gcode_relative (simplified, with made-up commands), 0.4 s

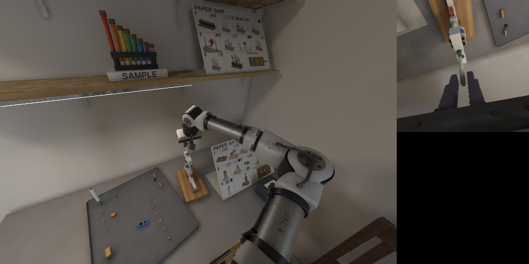R 816 57 279, 41 17 -89, -38 93 0, 17. Base. Head 0 31. Camera 260 0 691, 85 0 -52, 0 -100 0

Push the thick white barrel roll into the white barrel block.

G91 G1 X-1.1 Y0.1 Z22.9 A0.0 B0.0 C0.0 S22.6
